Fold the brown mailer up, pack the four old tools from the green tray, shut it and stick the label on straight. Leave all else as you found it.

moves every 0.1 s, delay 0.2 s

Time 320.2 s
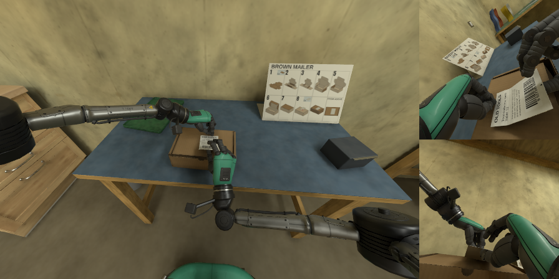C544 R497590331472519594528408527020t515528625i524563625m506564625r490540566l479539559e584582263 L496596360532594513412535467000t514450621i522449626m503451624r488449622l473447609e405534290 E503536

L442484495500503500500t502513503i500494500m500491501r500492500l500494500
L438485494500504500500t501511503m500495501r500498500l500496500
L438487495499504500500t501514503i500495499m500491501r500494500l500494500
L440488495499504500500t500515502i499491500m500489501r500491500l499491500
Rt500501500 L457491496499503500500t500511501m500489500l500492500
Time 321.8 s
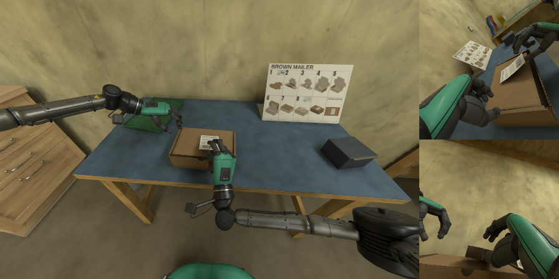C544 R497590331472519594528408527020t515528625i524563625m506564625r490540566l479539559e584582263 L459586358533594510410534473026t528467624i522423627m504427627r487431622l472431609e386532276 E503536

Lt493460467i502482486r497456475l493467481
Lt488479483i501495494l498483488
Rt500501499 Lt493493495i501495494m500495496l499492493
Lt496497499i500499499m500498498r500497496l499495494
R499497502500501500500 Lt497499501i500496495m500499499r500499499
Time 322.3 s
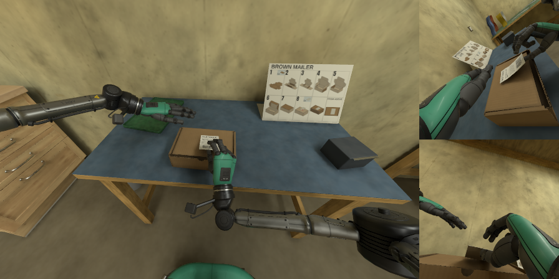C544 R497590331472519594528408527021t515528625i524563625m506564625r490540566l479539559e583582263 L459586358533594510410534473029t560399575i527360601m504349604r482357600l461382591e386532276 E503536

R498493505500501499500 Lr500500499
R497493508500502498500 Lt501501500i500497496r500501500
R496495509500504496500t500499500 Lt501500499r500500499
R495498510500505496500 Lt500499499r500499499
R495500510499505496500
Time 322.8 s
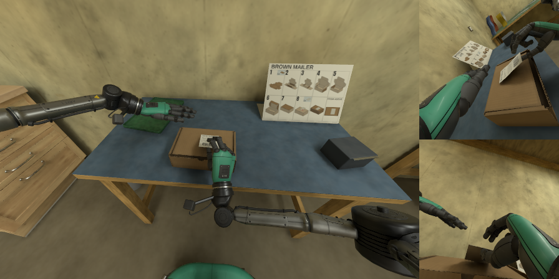C544 R496588333473519594528408527020t515529624i524563625m506564625r490540566l479539559e583582264 L459586358533594510410534473028t556397575i526359601m504347602r482356599l460379588e386532276 E503536

R496503507
R498506504500502498500 Lt498499500
R499505502 Lt496499500
R500503501
Lt501500500
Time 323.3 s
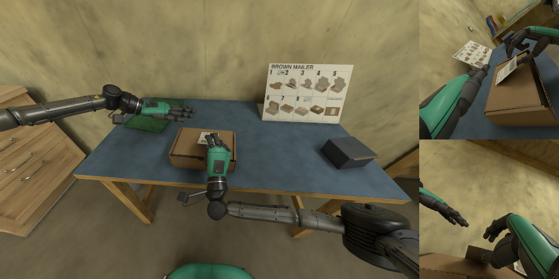C544 R495589337481521596524406526020t515528624i524563625m506564625r490540566l479539559e578583266 L459586358533594510410534473027t556396574i526359601m504347602r482355598l460379588e386532276 E503536

hold
hold
Rt500501501
hold
R500499498
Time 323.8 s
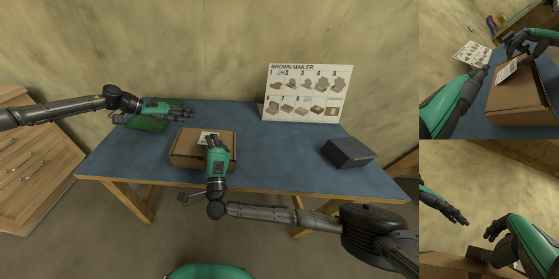C544 R495590338481521596524406525020t515528624i524563625m506564625r490540566l479539559e578584266 L459586358533594510410534473027t556396574i526359601m504347602r482355598l460379588e386532276 E503536

hold
R501499498
hold
hold
Rt500499499
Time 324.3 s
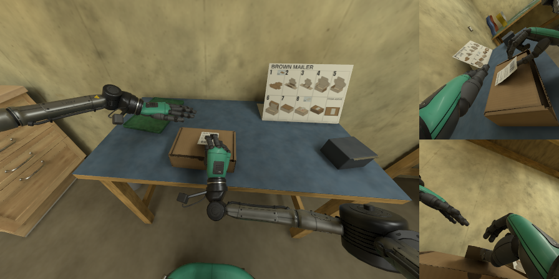C544 R495590337481521596524406525020t515529625i524563625m506564625r490540566l479539559e578584265 L459586358533594510410534473027t556396574i526359601m504347602r482355598l460379588e386532276 E503536

L503502501500504502500
L511509506499515507500
Rt500499500 L520516510498525512500
L525521511498527512500
L525522508499521510500
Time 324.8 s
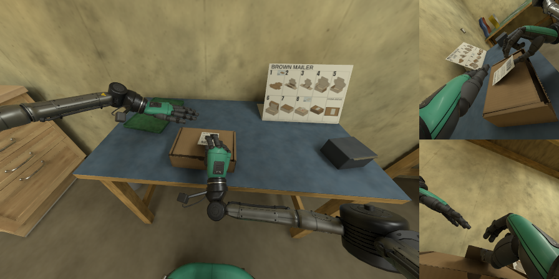C544 R495590337481521596524406525020t515528624i524563625m506564625r490540566l479539559e578584266 L461589359528596505405529485027t556396574i526359601m504347602r482355598l460379588e390533280 E503536

L522523503500511506500
R499499499 L518522499
L510520498
Rt500501500 L505515499500500500500
L501513500
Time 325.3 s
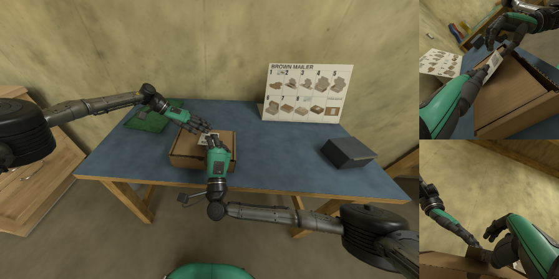C544 R495590337481521596524406525021t515528624i524563625m506564625r490540566l479539559e578584265 L472600361517599499402517509027t556396574i526359601m504347602r482355598l460379588e410537293 E503536

L500511500
L500507500
hold
hold
hold
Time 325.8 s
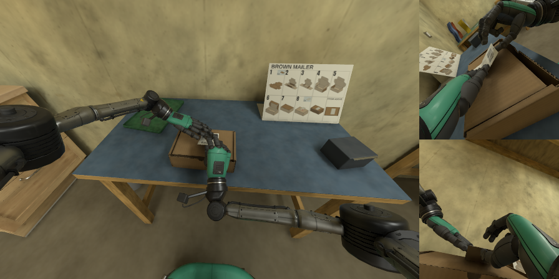C544 R495590337481521596524406525020t515528624i524563625m506564625r490540566l479539559e578584265 L472606361517599498402517509027t556396574i526359600m504347602r482355598l460379588e412540293 E503536

hold
hold
L500499499
hold
Rt501500500 L501499500
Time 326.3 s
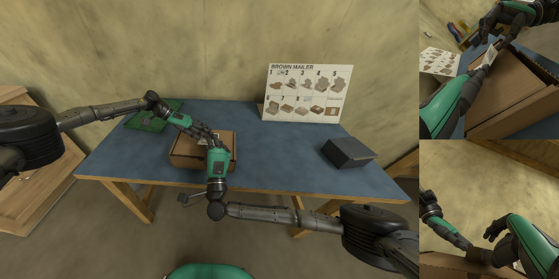C544 R495590337481521596524406525020t515528624i524563625m506564625r490540566l479539559e578584265 L472606361517599499402517509027t556396574i526359600m504347602r482355598l460379588e412540293 E503536

hold
hold
hold
hold
L500501499
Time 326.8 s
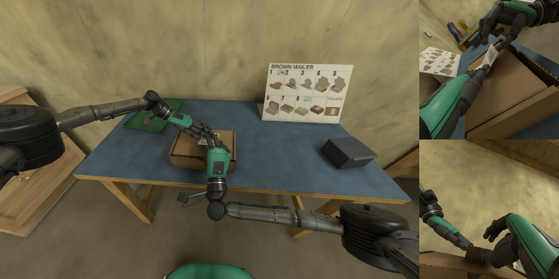C544 R495590337481521596524406525020t515528624i524563625m506564625r490540566l479539559e578584265 L473605361517599499402517509027t556396574i526359600m504347602r482355598l460379588e412540293 E503536

L500503499
L499504500
Rt500500501 L499504500
L500504500i501498496
L500504500i501499498
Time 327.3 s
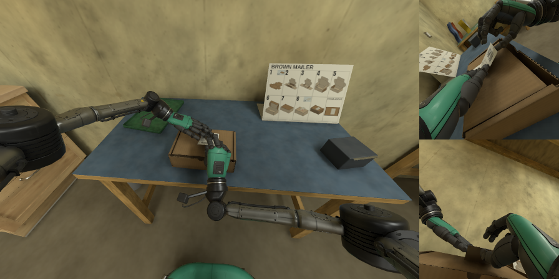C544 R495590337481521596524406525020t515528624i524563625m506564625r490540566l479539559e578584265 L472606361517598499402517509028t556396574i526358599m504346601r482355598l460379588e412541293 E503536

Li501498497
L500504500i500498497
Rt500499499 Li500498496m500502503
L500505499i500498496
Li500498496
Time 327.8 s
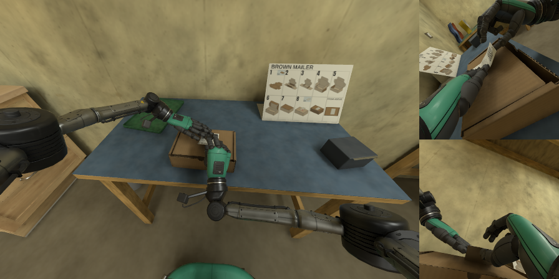C544 R495590337481521596524406525020t515529625i524563625m506564625r490540566l479539559e578584265 L472607361518598499402518509029t556396574i527357598m505345600r482355597l460379588e412542294 E503536

Li500498496
L501503500i501498495m499503503
Rt500501500 Li501497494l500501501
Li501497493m499504504l500498497
R500499500t499496500i500505500m500504500 Li501497493m499505506r500501501
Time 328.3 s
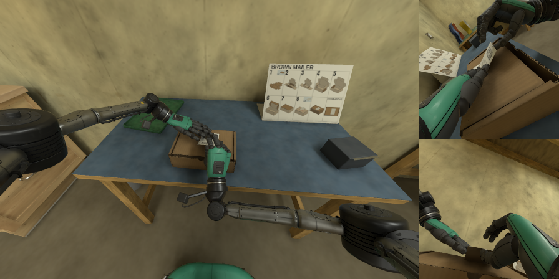C544 R495590337481521596524406525021t515527624i524563625m506564625r490540566l479539559e578584265 L472608361519598499402519509030t556396574i527356597m505344599r482354597l460379588e412542293 E503536

R501497500t499495500 L501504499i500500498
R501496501t500494500m500504500 L501505499i499502503r500502502
R502495502t500492500i500505500m500506500 Li499501504m499506507
R501495501m500504500 Li500501503m499507508
R501496499t501493500i500505500m500504500 L500505500i500502503m500508509
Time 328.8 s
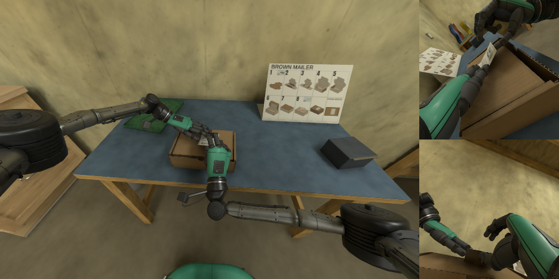C544 R495589337481521596524406525031t514522624i524568625m506568625r490540566l479539559e578584266 L473608361519598499402519509031t556396574i527355593m504344599r482354596l461379588e412542293 E503536

R500497497 L500506500
R500498495 Lm499508509
R499499494t501501500 Lm499509510
R499499492t502503500e501499501 Lr500502503
R499498492t502505500 Li500501501m499510511
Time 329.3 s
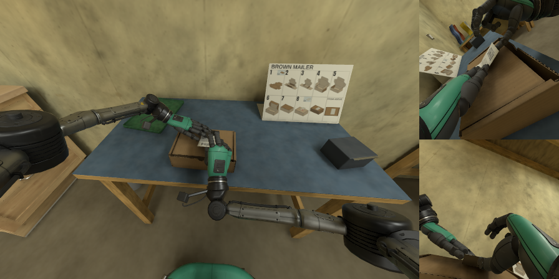C544 R495587337481521596524406525046t514512625i524574625m506573625r490540566l479539559e579583265 L473608361520598499403520509030t556396574i527356596m505344599r482355597l461379588e412543293 E503536

R499498494t502505500 Lm498510511
Rt503505500 Lr500502502
Rt501504500 L500506500i500501501m496510510
Rt500503500 Lr501502502
Lm496510511r501502502
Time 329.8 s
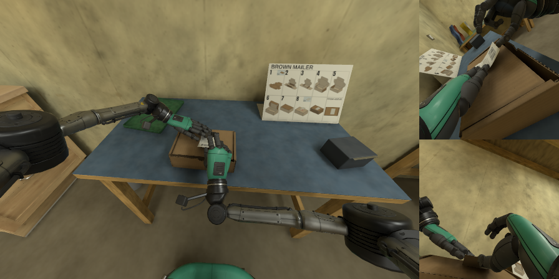C544 R495587334481521596524406525041t516517625i524574625m506573625r490540566l479539559e579583266 L473608361521598499403521509030t556396574i527356597m506345600r482355598l461379588e412543294 E503536

Lm496511511
L499507500
R500501502 Lm496511511l500501501
L499506500i499501501m496512511l499498497
Lr502501501
